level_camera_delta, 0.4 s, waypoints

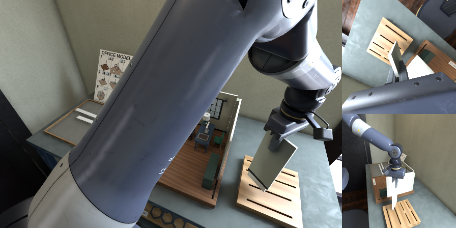R 307 411 341, 0 100 -1, -90 0 -44, 5. Base. Camera 660, 1 65 76, 100 -1 0

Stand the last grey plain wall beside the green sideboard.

R430500484500555501495 B500500500
